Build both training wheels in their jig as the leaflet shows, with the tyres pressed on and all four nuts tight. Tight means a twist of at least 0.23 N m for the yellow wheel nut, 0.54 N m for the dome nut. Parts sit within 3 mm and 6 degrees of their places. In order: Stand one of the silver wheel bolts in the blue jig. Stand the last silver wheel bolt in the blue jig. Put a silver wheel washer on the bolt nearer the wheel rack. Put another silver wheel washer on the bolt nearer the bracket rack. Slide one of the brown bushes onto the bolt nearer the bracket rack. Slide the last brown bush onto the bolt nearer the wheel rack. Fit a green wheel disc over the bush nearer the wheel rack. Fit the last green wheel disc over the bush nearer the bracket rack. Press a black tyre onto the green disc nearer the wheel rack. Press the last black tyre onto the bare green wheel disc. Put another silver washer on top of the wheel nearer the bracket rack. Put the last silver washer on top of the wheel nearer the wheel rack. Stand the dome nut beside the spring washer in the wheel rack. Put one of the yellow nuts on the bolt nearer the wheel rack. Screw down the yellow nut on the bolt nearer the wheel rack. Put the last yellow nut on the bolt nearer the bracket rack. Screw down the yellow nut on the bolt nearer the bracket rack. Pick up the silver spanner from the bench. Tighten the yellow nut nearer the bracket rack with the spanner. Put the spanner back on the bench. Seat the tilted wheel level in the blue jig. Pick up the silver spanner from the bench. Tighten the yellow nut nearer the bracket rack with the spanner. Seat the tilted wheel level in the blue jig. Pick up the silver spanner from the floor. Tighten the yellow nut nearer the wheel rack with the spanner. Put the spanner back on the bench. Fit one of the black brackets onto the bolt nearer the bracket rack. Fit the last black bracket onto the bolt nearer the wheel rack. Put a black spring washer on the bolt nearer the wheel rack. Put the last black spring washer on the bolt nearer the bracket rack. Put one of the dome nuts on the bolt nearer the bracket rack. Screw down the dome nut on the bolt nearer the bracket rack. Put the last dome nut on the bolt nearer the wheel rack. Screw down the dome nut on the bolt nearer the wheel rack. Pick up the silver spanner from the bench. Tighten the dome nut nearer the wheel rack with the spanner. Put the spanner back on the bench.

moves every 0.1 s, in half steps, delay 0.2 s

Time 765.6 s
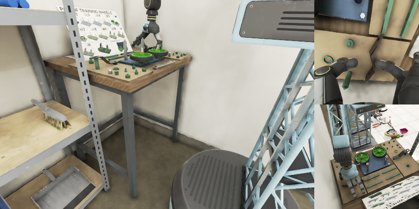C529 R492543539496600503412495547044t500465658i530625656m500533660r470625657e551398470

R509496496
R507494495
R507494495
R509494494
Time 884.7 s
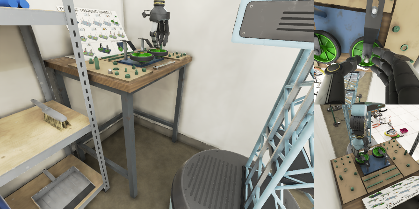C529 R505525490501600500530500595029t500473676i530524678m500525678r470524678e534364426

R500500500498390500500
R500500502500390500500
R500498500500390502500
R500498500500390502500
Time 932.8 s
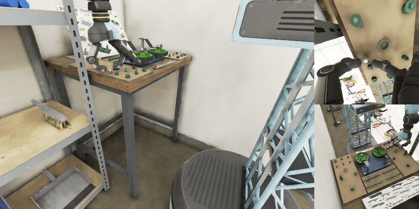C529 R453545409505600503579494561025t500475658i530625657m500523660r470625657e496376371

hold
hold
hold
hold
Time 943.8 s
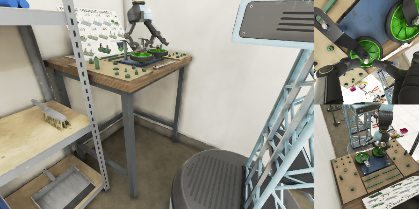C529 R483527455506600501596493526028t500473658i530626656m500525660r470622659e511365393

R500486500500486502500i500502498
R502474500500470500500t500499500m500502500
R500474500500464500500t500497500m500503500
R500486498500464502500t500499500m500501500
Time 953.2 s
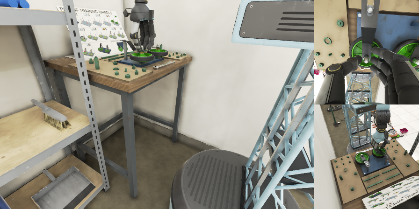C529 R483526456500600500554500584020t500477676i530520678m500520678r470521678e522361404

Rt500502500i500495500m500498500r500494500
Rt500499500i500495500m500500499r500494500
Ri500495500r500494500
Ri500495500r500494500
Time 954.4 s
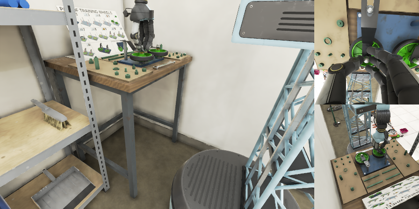C529 R483526456500600500556500583014t500481676i530509677m500518678r470506677e521361404

R502500500500590500500m500495499
R502500500500588500500m500494498
R500502500500588498500
R500500500500588498500
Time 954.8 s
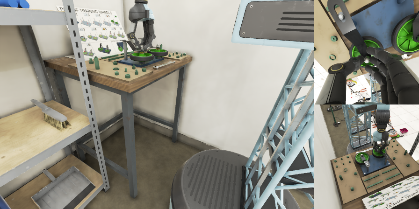C529 R483526456500600499593501537014t500481675i530508677m500518678r470505677e516363397

R498500500500588500500
R500500500500588500500
R500500500500588500500
R500502500500588498500
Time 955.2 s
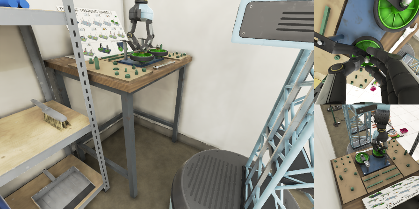C529 R483526455499600499597500476013t500481675i530508677m500518678r470505677e510365390

R500500500500582498500
R500500500500554500500
hold
hold
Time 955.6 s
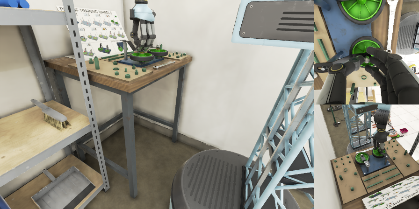C529 R482526455500600499567500426013t500481675i530508677m500518678r470505677e504369383

hold
hold
Rt500502499m500497499
Rt500501500m500499500
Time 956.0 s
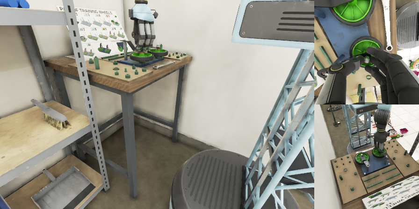C529 R483526455499600499564500423013t500481675i530508677m500518678r470505677e505369384

Rt500499500i500501500m500501500r500501500
Rt500499500
R502500500t500498500i500502500m500501500r500502500
Ri500502500m500501500r500502500
Rt500494500i500506500m500505500r500506500
Rt500491500i500513501m500508500r500513501
Rt500493500i500514501m500506500r500516501
Rt500496500m500502500
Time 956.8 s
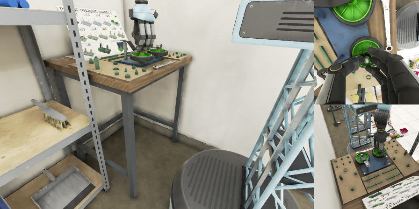C529 R483526455499600499564500423021t500477676i530512677m500522679r470509677e505369384

Rt500499500
Rt500501500
R498498500
Rr500501500
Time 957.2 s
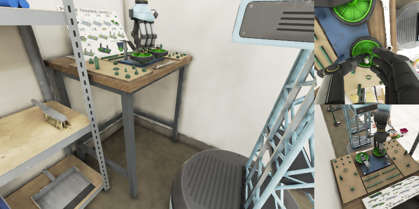C529 R483526455499600499564500423030t500472676i530524678m500526679r470523678e505369384

R500498500t500501500
hold
R500498500
hold
R500498500500478500500
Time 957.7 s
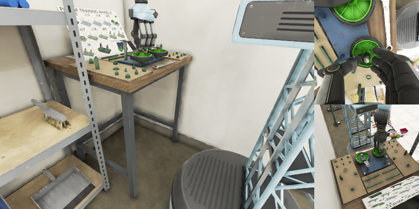C529 R483525455499600499564500423029t500473676i530524678m500525679r470524678e505369383

R500498500500438500500
R502498502500406500500
R500500500500392500500
R500500500500390500500
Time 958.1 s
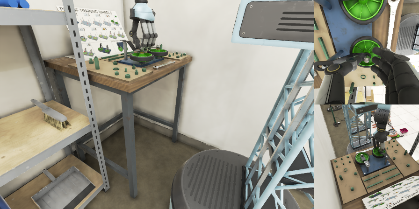C529 R483525455500600499588500452029t500473676i530524678m500525679r470525678e508366387

R500500500500390500500
R500498500500390502500
R500498500500390502500
R500500498500390500500e540486547
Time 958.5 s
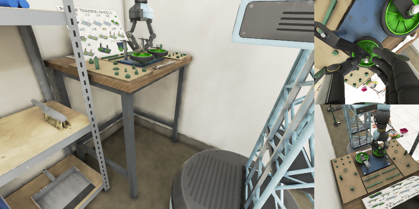C529 R483525456500600500596500527029t500473676i530524678m500525679r470525678e515363396

R500500500500390500500
R500500500500390500500
R502498502500390500500
R500498500498390500500
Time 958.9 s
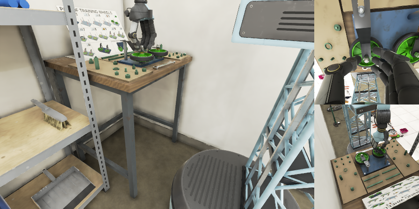C529 R483525456501600500549500587029t500473676i530524678m500525679r470525678e523360405

R502500500498390500500
R502502500498390500500
R500500500500390502500
R498500498500390502500
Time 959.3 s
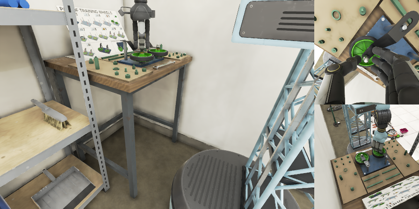C529 R483525456501600500473500596029t500473676i530524678m500525679r470525678e529359412

R500500500500390500500
R500500500500390500500
R500500500498390500500
R502500500498390500500
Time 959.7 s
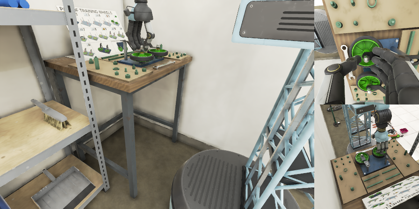C529 R482525456500600501413500549029t500473676i530524678m500525679r470525678e536359420

R500500500500390500500
R500500500500390500500
R500500500500390500500
R500500502500390500500
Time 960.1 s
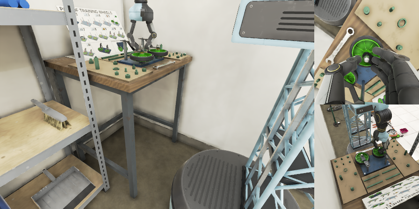C529 R482525456500600501404500472029t500473676i530524678m500525679r470525678e542361428

R500500500500390500500
R502500500500390500500
R500500500498390500500
R500500500498390500500
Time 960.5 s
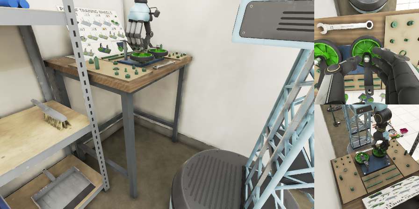C529 R482525456500600501451501413029t500473676i530524678m500525679r470525678e549363436

R500500500500392500500e541524551
R500500500500394500500
R500500500500396502500
R500500500500408502500
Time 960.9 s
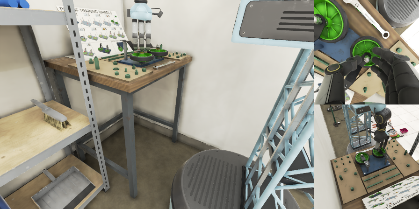C529 R483525456500600500526500403029t500473676i530524678m500525679r470525678e557368446

R502500500500446500500
R500500498500480500500
hold
R500500500t500502500i500497500m500496499r500498500
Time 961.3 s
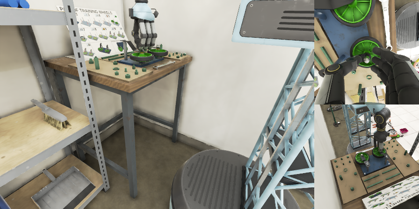C529 R483525456500600500564500423029t500473676i530524678m500525679r470525678e561371451

Rt500505500i500495500m500494499r500496500
R500502500i500495500m500494500r500496500
Rt500505500i500495500m500495500r500496500
Rt500505500i500495500m500495500r500496500
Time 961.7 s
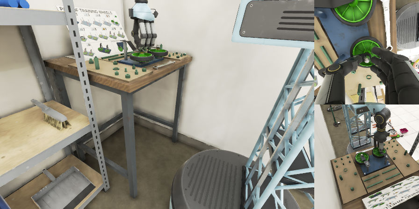C529 R483525456499600500564500423021t500476676i530521678m500521678r470522678e561371451

Rt500505500i500495500m500495500r500496500
Rt500505500i500495500m500499500r500496500
Rt500499500i500495500r500496500
Rt500499500i500495500m500500499r500496500
